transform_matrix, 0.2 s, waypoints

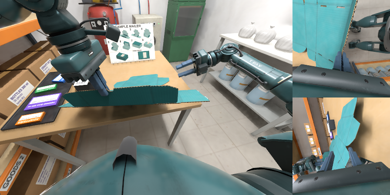R 515 -245 170, 14 89 -43, 8 -45 -89, 46. L 341 79 239, -4 -17 -99, -97 26 -1, 2. Base. Camera 109 -12 434, 68 -11 -72, -15 -99 0
right matrix: 0.987 0.078 0.137 0.515 -0.089 -0.446 0.891 -0.245 0.131 -0.892 -0.433 0.170; gripper: 0.046
left matrix: -0.253 -0.967 -0.038 0.341 -0.952 0.255 -0.168 0.079 0.172 -0.007 -0.985 0.239; gripper: 0.002
base: 0.000 0.000 0.000

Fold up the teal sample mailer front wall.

right matrix: 0.979 -0.131 0.157 0.521 -0.189 -0.287 0.939 -0.242 -0.078 -0.949 -0.305 0.150
left matrix: -0.251 -0.967 -0.046 0.341 -0.952 0.256 -0.167 0.079 0.173 0.002 -0.985 0.239; gripper: 0.000
